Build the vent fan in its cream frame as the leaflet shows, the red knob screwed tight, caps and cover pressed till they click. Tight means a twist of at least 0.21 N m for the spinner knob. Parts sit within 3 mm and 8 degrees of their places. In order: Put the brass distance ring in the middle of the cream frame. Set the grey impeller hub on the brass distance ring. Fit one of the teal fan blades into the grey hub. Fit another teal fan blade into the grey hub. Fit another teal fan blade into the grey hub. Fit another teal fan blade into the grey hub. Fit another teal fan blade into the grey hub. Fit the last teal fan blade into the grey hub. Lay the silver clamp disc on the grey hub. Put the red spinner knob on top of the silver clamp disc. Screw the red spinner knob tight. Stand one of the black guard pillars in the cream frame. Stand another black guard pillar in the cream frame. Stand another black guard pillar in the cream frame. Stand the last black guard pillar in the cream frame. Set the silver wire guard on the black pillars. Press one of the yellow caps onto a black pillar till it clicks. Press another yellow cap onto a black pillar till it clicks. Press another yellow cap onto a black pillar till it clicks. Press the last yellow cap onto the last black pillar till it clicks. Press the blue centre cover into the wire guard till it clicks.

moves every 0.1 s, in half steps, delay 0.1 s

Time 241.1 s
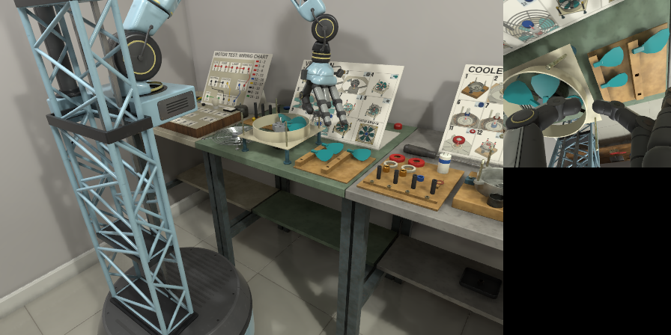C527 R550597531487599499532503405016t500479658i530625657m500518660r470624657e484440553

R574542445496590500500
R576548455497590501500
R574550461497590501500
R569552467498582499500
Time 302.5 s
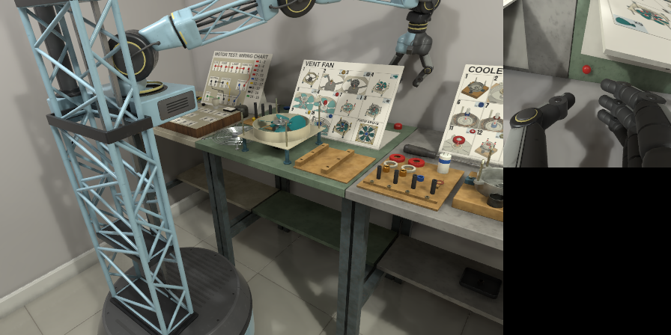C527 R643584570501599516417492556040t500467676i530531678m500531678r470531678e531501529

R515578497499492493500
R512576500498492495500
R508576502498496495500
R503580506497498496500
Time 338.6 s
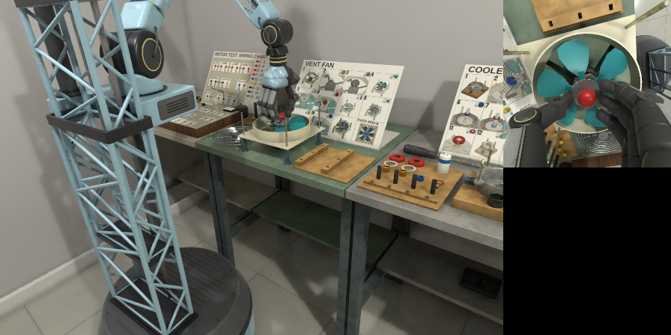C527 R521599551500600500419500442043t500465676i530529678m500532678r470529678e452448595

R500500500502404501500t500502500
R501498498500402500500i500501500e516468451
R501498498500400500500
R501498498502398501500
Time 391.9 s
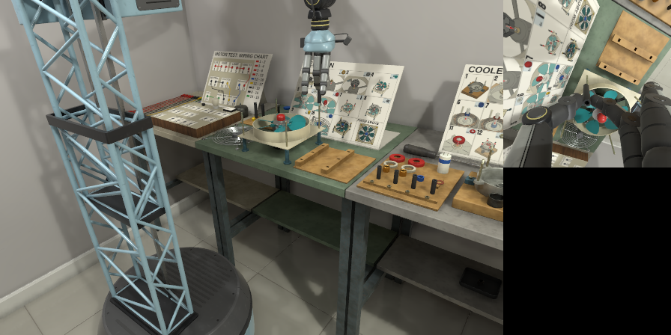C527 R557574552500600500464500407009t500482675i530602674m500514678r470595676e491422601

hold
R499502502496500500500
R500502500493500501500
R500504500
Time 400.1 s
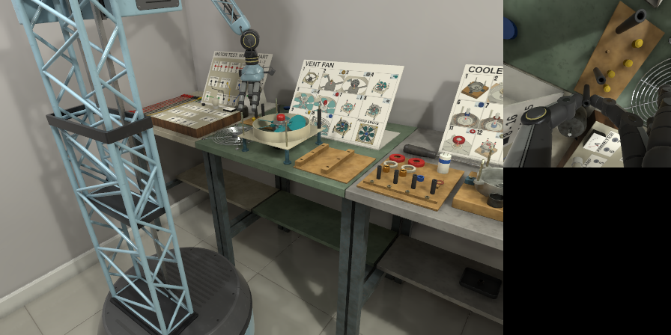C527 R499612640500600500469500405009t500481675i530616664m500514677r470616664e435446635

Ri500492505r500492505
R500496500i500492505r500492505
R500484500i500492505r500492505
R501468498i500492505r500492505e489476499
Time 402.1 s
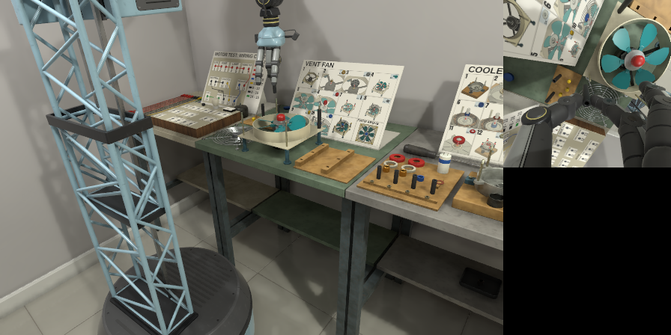C527 R520571588500600500464501407008t500482675i530595676m500514678r470594676e456409617

R502520497
hold
hold
hold
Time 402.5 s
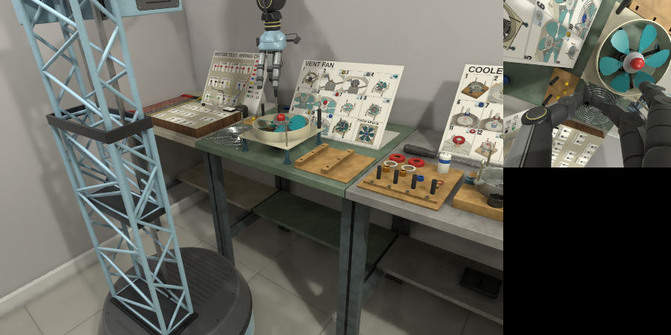C527 R520574587500600500464500407008t500482675i530595676m500514678r470594676e459411617

R501502498497500501500
R501502498493500501500
R501504498
R500506500497500501500
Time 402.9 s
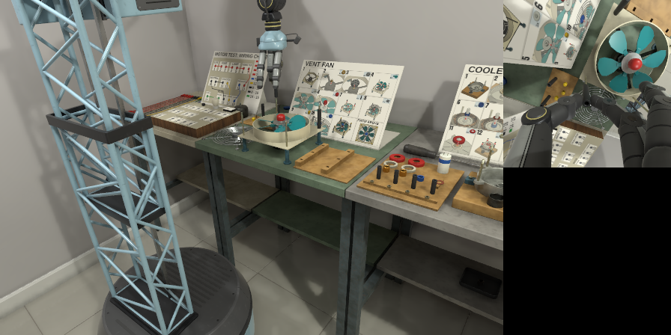C527 R520574586500600497464497407008t500482675i530595676m500514678r470594676e458412618

R499510497
R499512497
R498514499e502516505
R500518500
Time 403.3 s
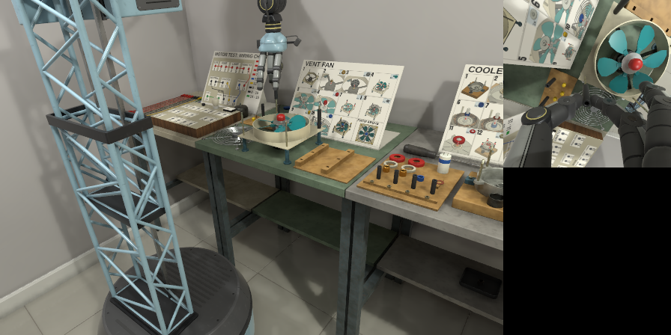C527 R520577586499600497464497407008t500482675i530595676m500514678r470594676e458414619

R500526500
R500534500
R500546500
R500556500
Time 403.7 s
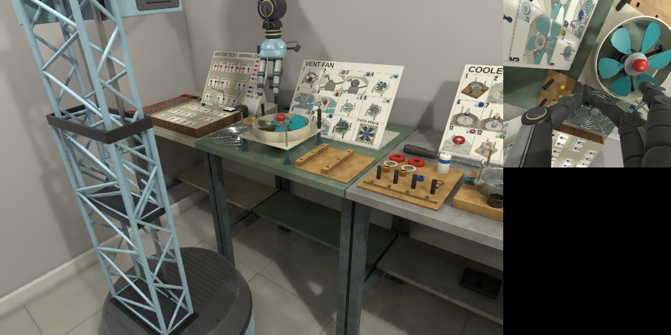C527 R520583586499600496464496407008t500482675i530595676m500514678r470594676e460419620

R500560500e520550509
R500556500e516548509
R500544500e513538505
R500530500e511526501
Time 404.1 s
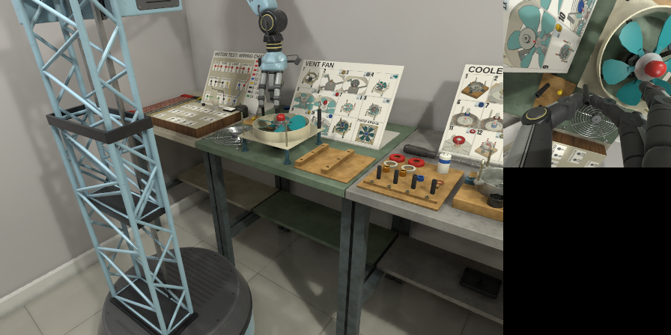C527 R520594586499600496464496407008t500482675i530595676m500514678r470594676e464428621

R500518500
R500512500
hold
R500502500
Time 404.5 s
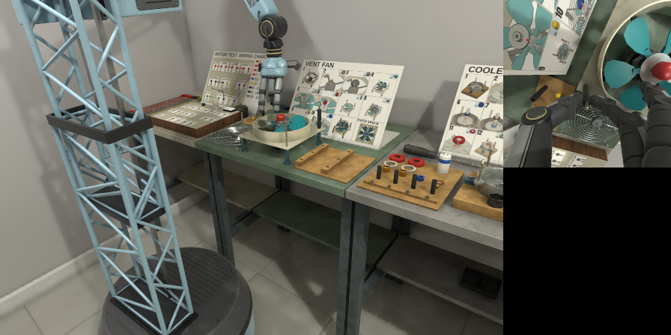C527 R520598586499600497464497407008t500482675i530595676m500514678r470594676e466432622

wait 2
Rt500503499m500494498
Rt500499500m500499500
Rm500501500
hold
Rt500499500m500501500
Rm500501500
Rt500495500i500502499m500505500r500502499
Rt500492500i500515492m500509500r500515492
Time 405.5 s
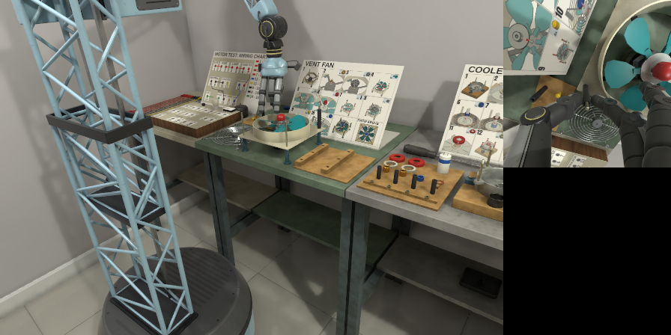C527 R520598586499600497464497407013t500480675i530595676m500516678r470594676e466432622

Rt500494500i500517491r500520489
Rt500497500i500516490r500520488
Ri500515489r500515489
Ri500513490r500510492
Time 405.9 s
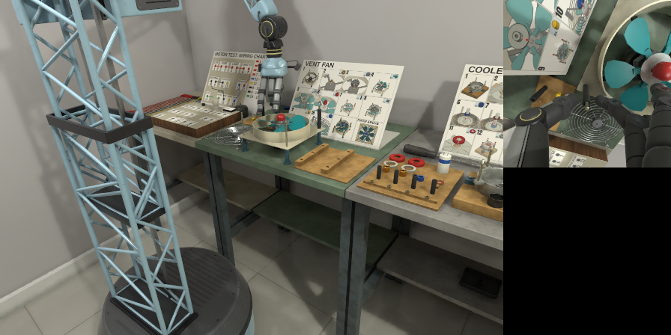C527 R520598586499600497464497407027t500473676i530611668m500524678r470613666e466432622

R500490500r500506494
R497472501r500504497
R490464513
R476472530500502500500i500501499e466474508
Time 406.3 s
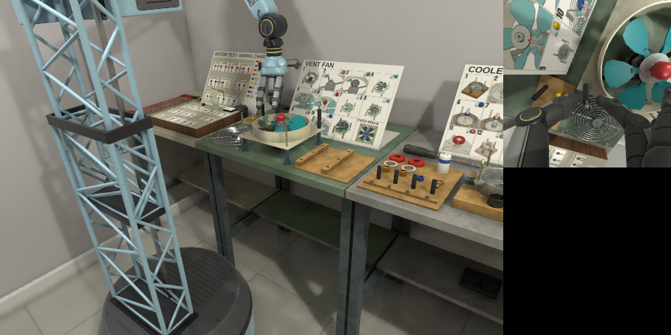C527 R520597586499600497464497407028t500473676i530623658m500525678r470623659e465430621

R467492559500504500500e454490518
R465510588503504499500e441506527
R468522610
R473530618503502499500
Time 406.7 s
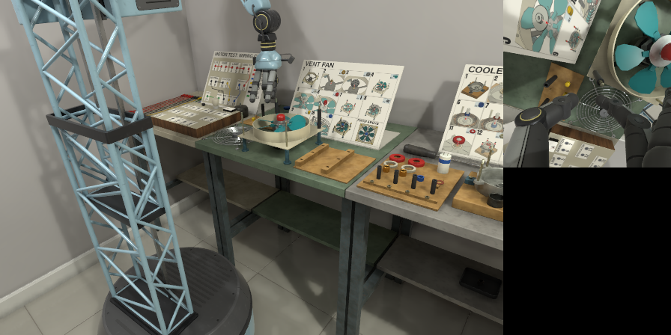C527 R514593597500600498462498407028t500473676i530624657m500525678r470625657e457427624

R477534618503502499500
R481538616503502499500e451544525
R483536600503502499500e458546522
R487530577e468538516
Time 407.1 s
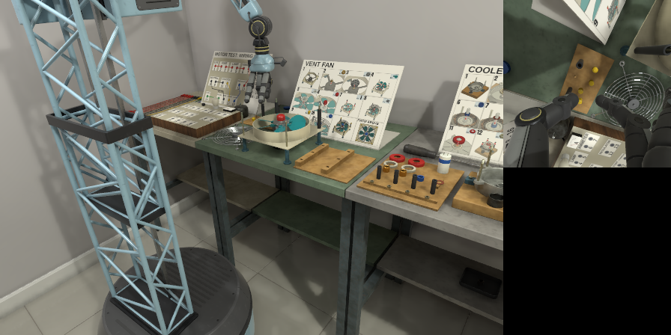C527 R510600621500600499461499408028t500473676i530625657m500525678r470625657e446435630

R492520546e486526508
R498508520e496510503
Re503500499
R500498500
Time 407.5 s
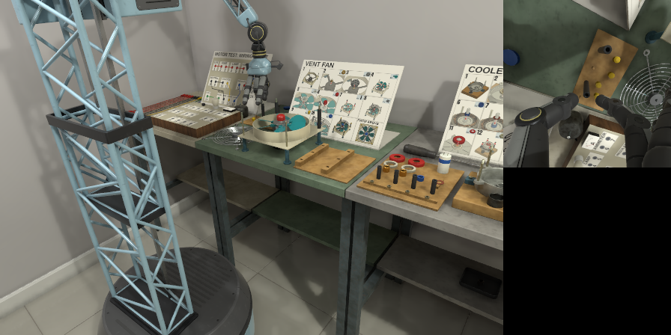C527 R507605633500600499460499408028t500473676i530625657m500525678r470625657e441441633

hold
R500510500
R500528500
R501538498
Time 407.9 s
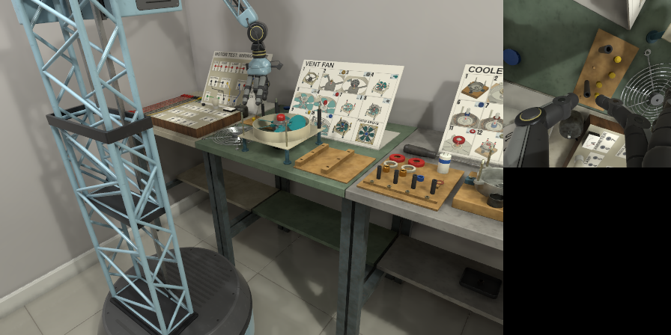C527 R507605633500600500460500408028t500473676i530625657m500525678r470625657e441441633

R500534500
R500522500
hold
hold
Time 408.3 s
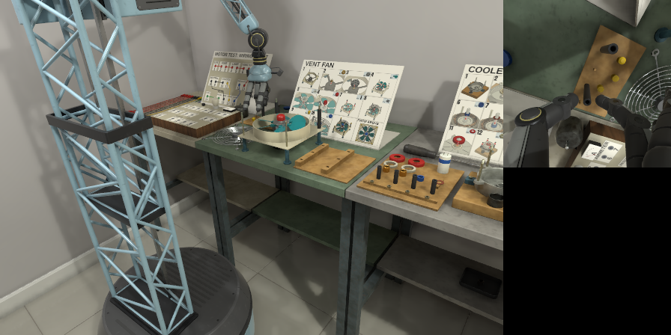C527 R507612633500600500460500408028t500473676i530625657m500525678r470625657e443446633

hold
hold
R500500500t500501501m500498500
Rt500504501m500494500
Rt500505500
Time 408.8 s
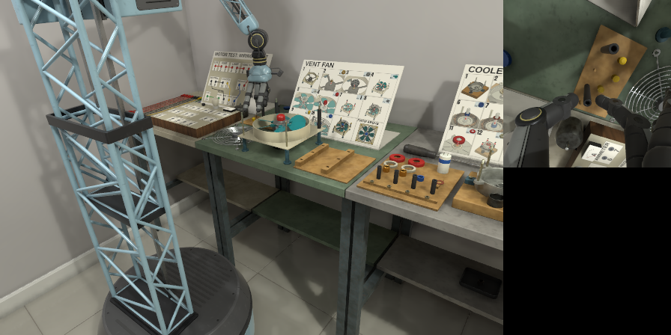C527 R507612633500600500460500408027t500473676i530625657m500524678r470625657e443446633

Rt500506500m500494500
Rt500506500m500494500
Rt500506500m500494500
Rt500506500m500494500
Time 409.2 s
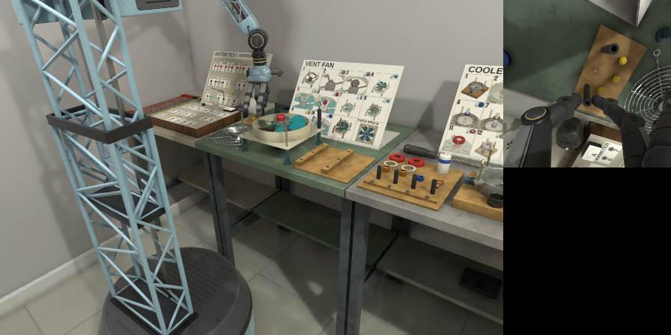C527 R507612633500600500460500408013t500480676i530625657m500516678r470625657e443446633

Rt500502499m500498499
Rt500503498i500498502m500493497r500498501
Rt500506497i500493506m500488495r500495505
Rt500508497m500487495r500493506
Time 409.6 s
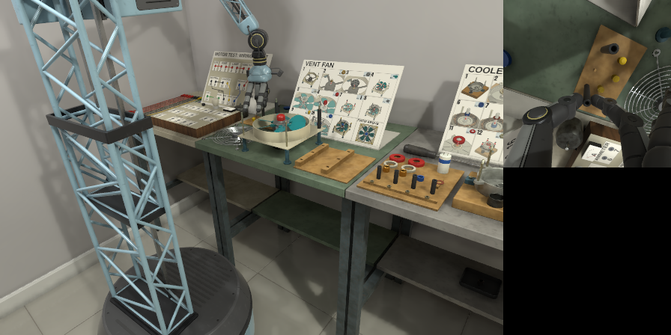C527 R507612633500600500460500408010t500482676i530624657m500515679r470624658e443446633

Ri500492506r500492506
Ri500492506r500492506
Ri500492506r500492506
Ri500492505r500492505
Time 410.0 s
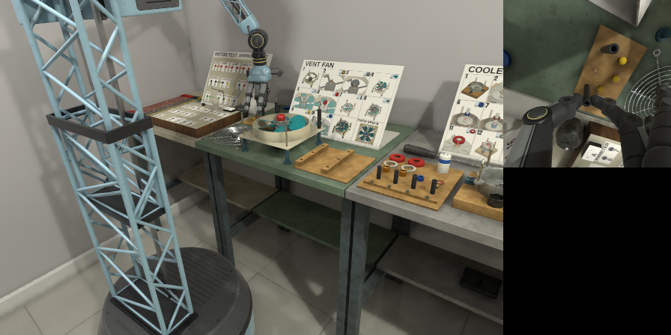C527 R507612633500600500460500408009t500482676i530614666m500514678r470614666e443446633

R500496500i500492505r500492505
R500482500i500492505r500492505e493490501
R501464498i500492505r500492505e487472499
R498452492e490462497
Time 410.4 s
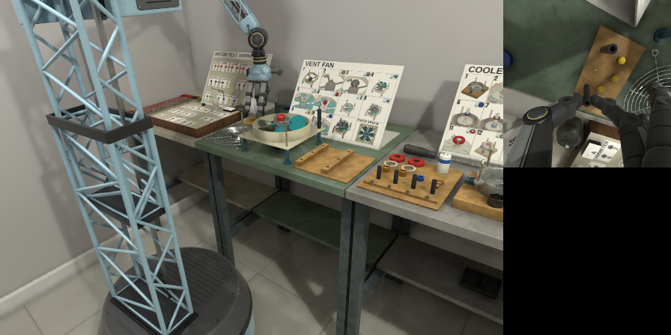C527 R507610633500600500460500408009t500482676i530604672m500514678r470604672e443445633

R495450476e492450493
R487450445e505440487
R478452412e515432481
R470452389500498500500e523430476
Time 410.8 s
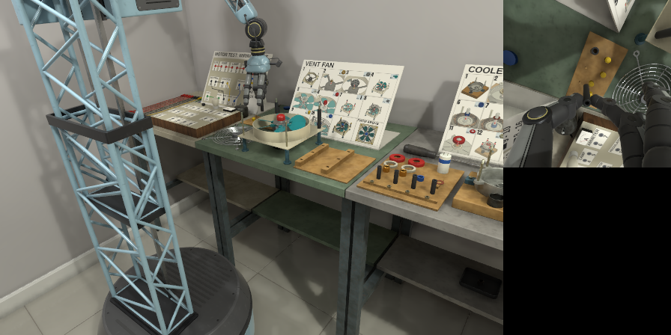C527 R506600625501600500460500408009t500482676i530599675m500514678r470599675e442435631

R470452382e524436474
R471450380499498502500e521442475
R470450382e517450478
R470452382499498502500e512460482
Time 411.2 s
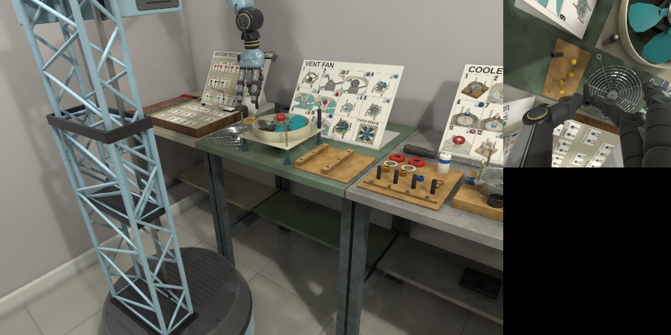C527 R499590602501600501462501408008t500482676i530599675m500514678r470599675e446421626

R469454379499498502500e507470488
R469454379e509480489
R471454380499498502500e512484491
R470454382e518490489
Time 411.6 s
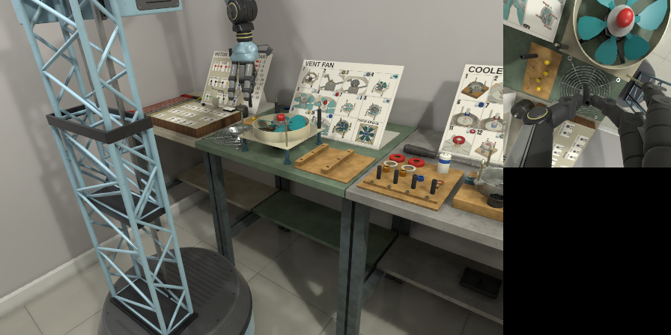C527 R493580577500600501463501407008t500482676i530599675m500514678r470599675e448415623

R470456385e521494491
R473464398497498501500
R478478417
R486502447
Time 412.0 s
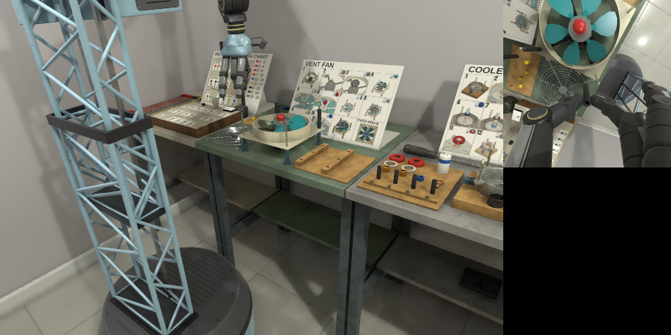C527 R487572555500600500464500407008t500482676i530599675m500514678r470599675e452414621

R494520474
R498520492
hold
hold
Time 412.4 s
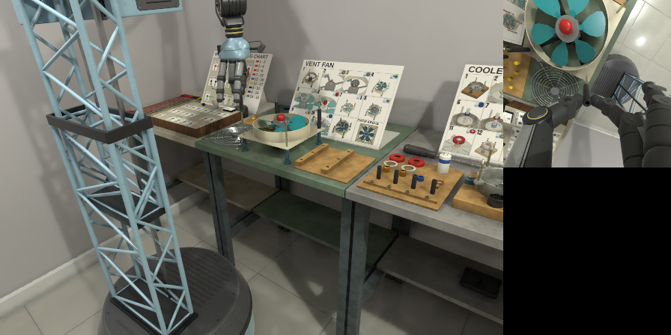C527 R486574550500600500464500407008t500482676i530599675m500514678r470599675e456419622

hold
R501502503497500501500
R501504503493500501500
R499506502
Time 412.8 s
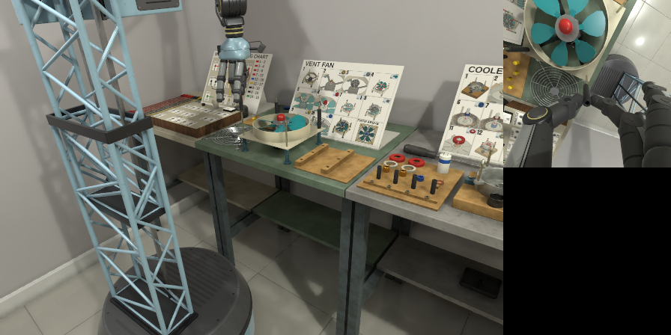C527 R486574550500600499464499407008t500482676i530599675m500514678r470599675e456419622

R498506499
R501510498
R501512498
R500514500
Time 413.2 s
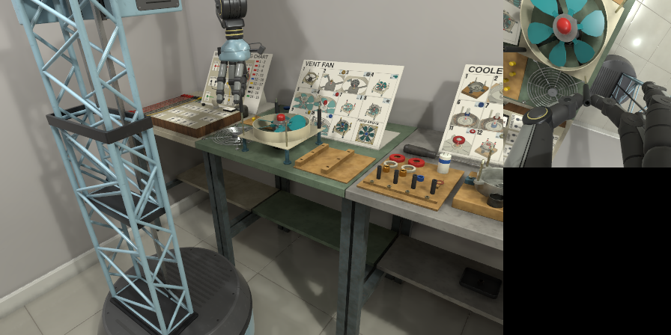C527 R486576550500600497464497407008t500482676i530599675m500514678r470599675e455420623

R500518500
R500526500
R500534500e502544513
R500546500e503558515
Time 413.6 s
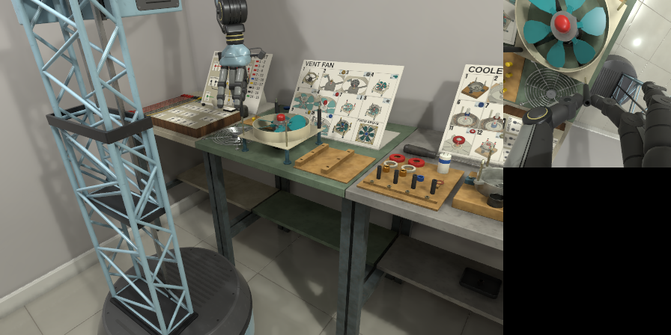C527 R486581550500600496464497407008t500482676i530599675m500514678r470599675e456425624

R500556500
R500558500
R500554500
R500544500
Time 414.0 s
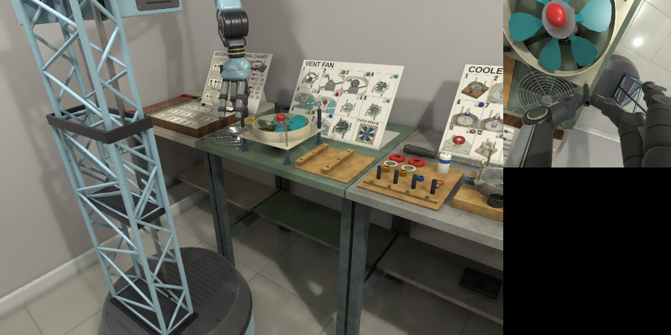C527 R486592550499600496464496407008t500482676i530599675m500514678r470599675e457437627

R500532500
R500520500
R501512498
R500506500
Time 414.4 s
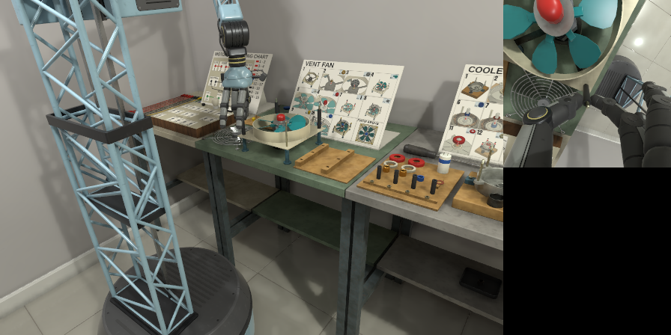C527 R486598550500600497464497407008t500482676i530599675m500514678r470599675e458445628

R500502500
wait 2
Rt500504499m500494498
Rt500501500m500499500
Rt500499500m500501500
hold
Rt500499500m500500499
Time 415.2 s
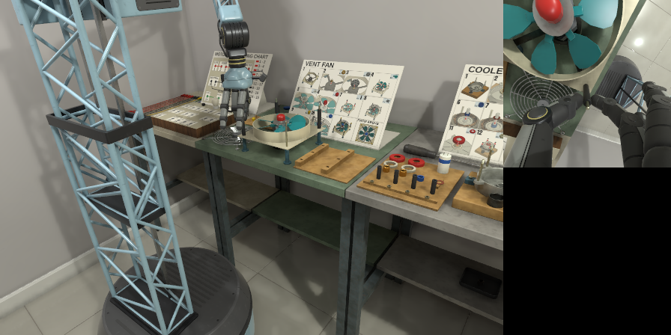C527 R486599550500600497464497407011t500481676i530599675m500516679r470599675e458446628

Rt500498500m500501500
Rt500494500i500502499m500505500r500502499
Rt500491500i500513492m500509500r500513492
Rt500494500i500514491m500507500r500519488
Ri500514491r500518487
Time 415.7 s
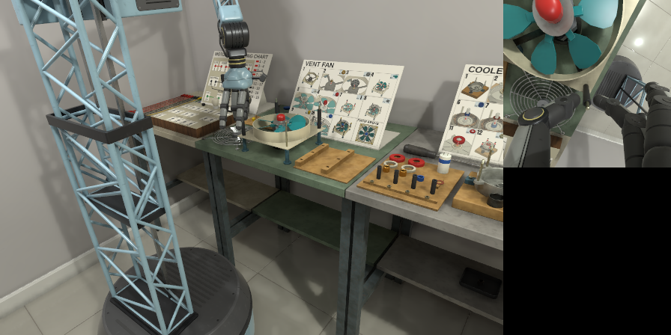C527 R486599550500600497464497407024t500475676i530606671m500522678r470607671e458446628

Ri500513490r500511491
Ri500511491r500508494
R500490500r500505496
R503472499e494476499
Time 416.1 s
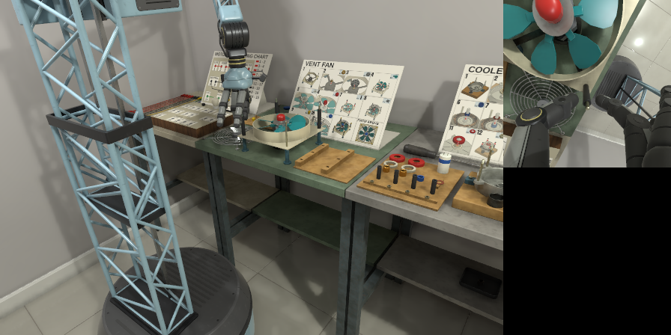C527 R486599550500600497464497407028t500473676i530622660m500524679r470622659e458446628

R516464500500502500500i500502498r500501499e504460493
R536468502500506500500
R554478514500510500500
R562488532502512501500r500501499
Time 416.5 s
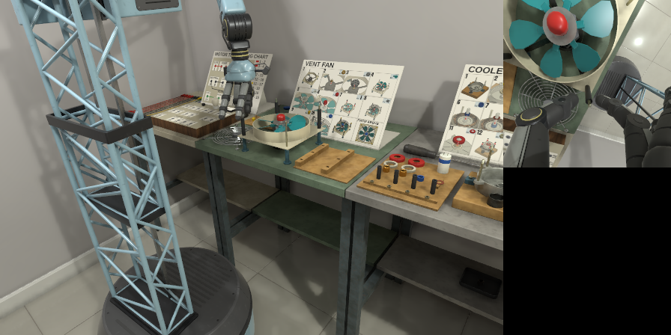C527 R490592550500600497462497408028t500473676i530624657m500525679r470624658e460439626

R555496561502516501500e521448479
R546498590501518498500
R539502611501518498500
R536506619503516499500e494458490
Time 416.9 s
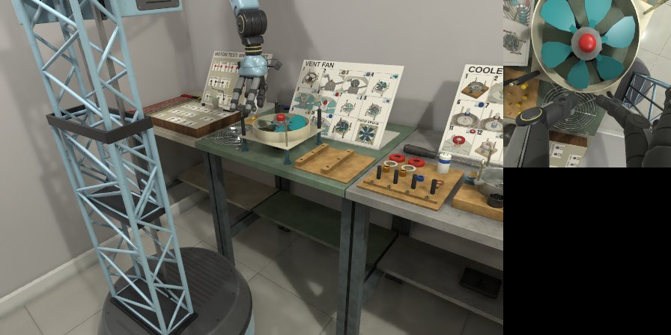C527 R501591564500600498451498413028t500473676i530625657m500525679r470624657e465429621

R540514617503514499500e496478495
R545522612503512499500e497500501
R550526611501510498500e496516507
R551530609503508499500e492532514
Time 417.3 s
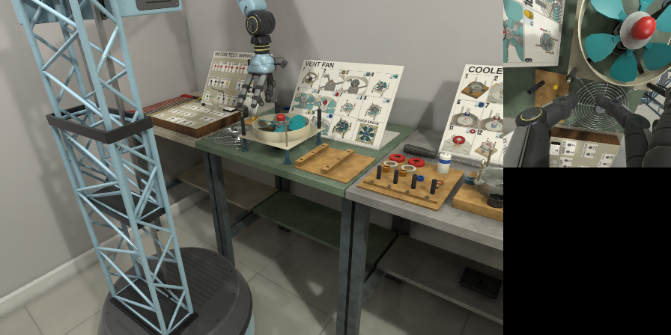C527 R510594588500600499443499418028t500473676i530625657m500525679r470624657e464423620

R550532608503508499500e487544520
R547536604503508499500e482556524
R542534592501506498500
R533530569
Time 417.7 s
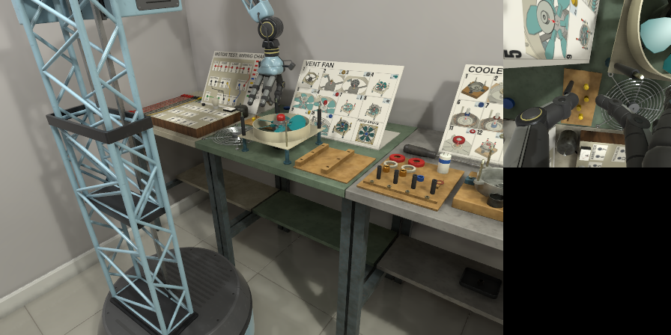C527 R520601610499600500439499421028t500473676i530625657m500525679r470624657e461432624

R520520541
R512510516
hold
hold
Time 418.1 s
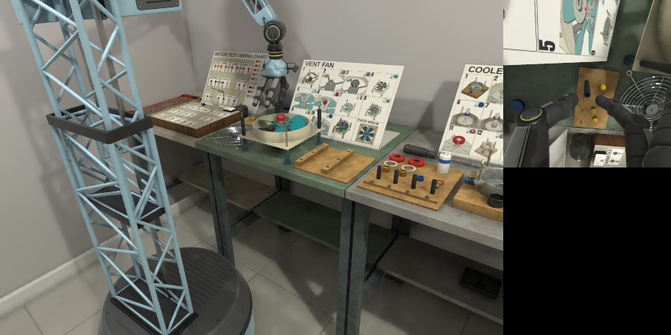C527 R524605617500600499438499421028t500473676i530625657m500525679r470624657e459440626

R498500499
R498510499
R500528500
R500538500
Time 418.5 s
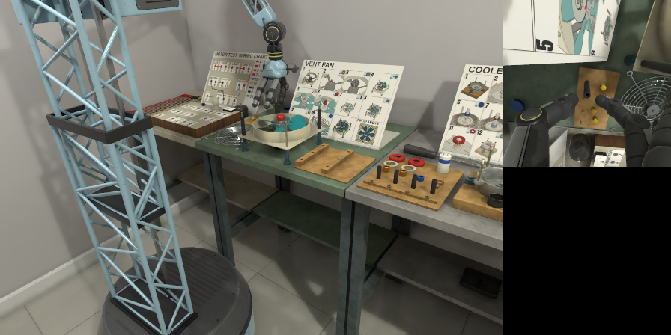C527 R524606617500600500438500421028t500473676i530625657m500525679r470624657e460440626

R500534500
R497522501
hold
hold
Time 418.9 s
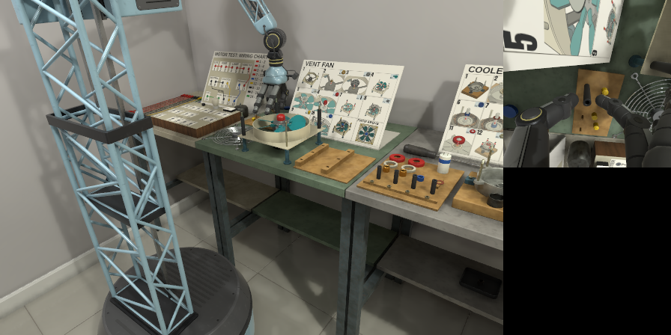C527 R524612617500600500438500421028t500473676i530625657m500525679r470624657e462445626

hold
hold
Rt500504500m500495500
Rt500506500m500494500
Rm500494500
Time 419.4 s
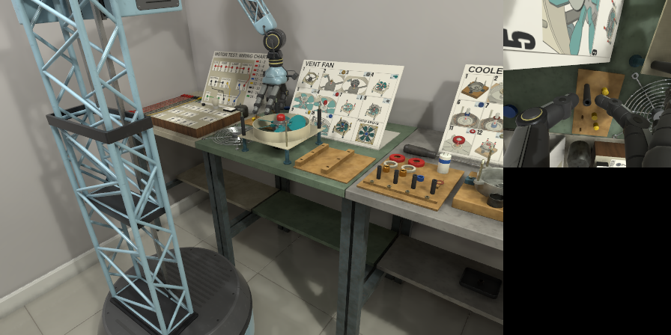C527 R524612617500600500438500421024t500475676i530625657m500522679r470624657e462445626

Rt500506500m500494500
Rt500506500m500494500
Rt500506500m500494500
Rt500501499m500498499
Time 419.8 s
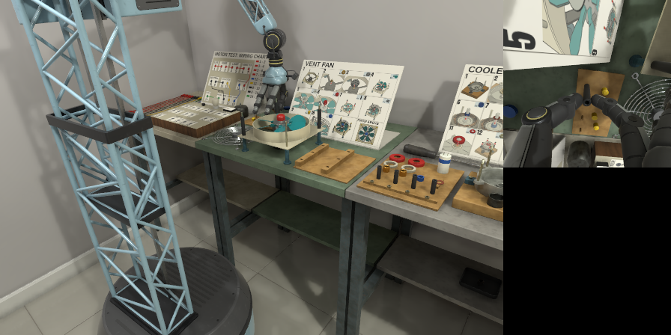C527 R524612617500600500438500421011t500481676i530625657m500516679r470624657e462445626

Rt500503498i500499501m500494497r500499501
Rt500506497i500494505m500489495r500493506
Rt500508497i500493506m500487495
Ri500492506r500492506
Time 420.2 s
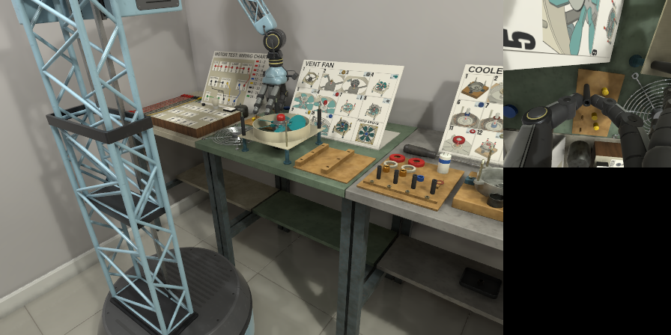C527 R524612617500600500438500421009t500482676i530621660m500514678r470621660e462445626

Ri500492506r500492506
Ri500492506r500492506
Ri500492505r500492505
Ri500492505r500492505
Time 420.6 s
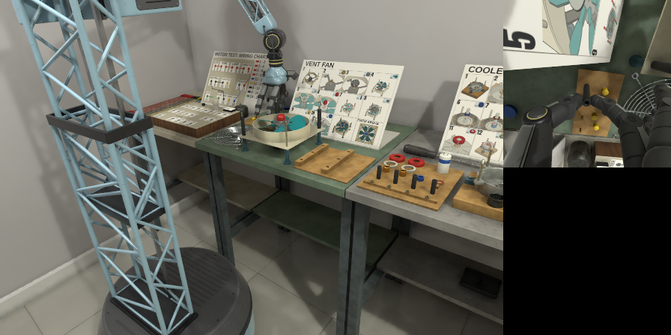C527 R524612617500600500438500421008t500482676i530612667m500514678r470611667e462445626

R501490498i500492505r500492505
R501474498i500492505r500492505e490482501
R499460497i500492504r500492504
R493454492500502500500i500493503
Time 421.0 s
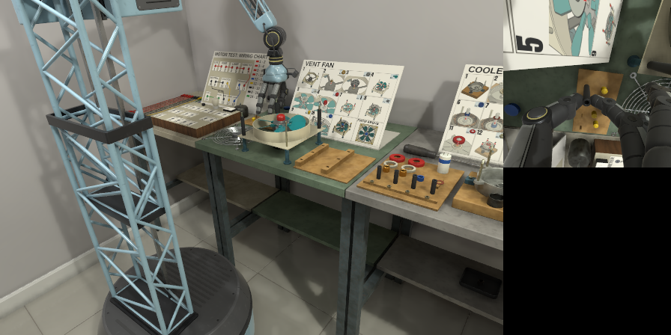C527 R524609617500600500438500421008t500482676i530602673m500514678r470601673e461443626

R483448472
R470446442500504500500i500497502r500497501e499434486
R462444417e505428480
R458444403499504502500e513428473
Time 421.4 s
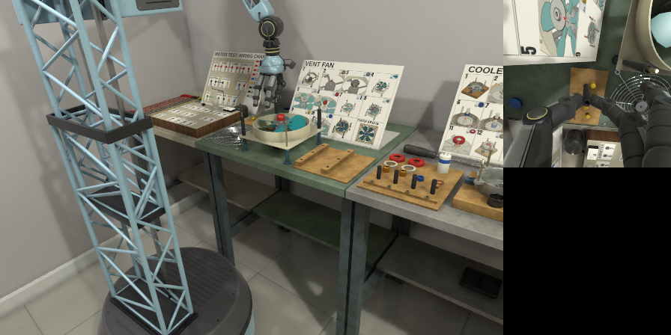C527 R520598609501600500436501423008t500482676i530596676m500514678r470596676e460432624

R464446397e519436470
R476448392499500502500e526444466
R487452387499496502500e533454466
R500454385499496502500e538464464
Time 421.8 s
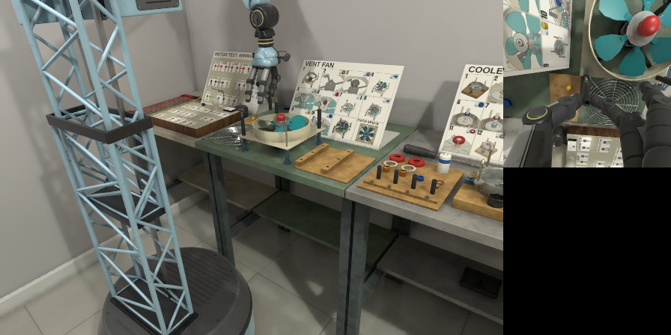C527 R513587588501600501436501423008t500482676i530595677m500514678r470595676e464418618

R509460381499496502500e543476464
R515466383e547484465
R520470383e553492463
R522472384499498502500
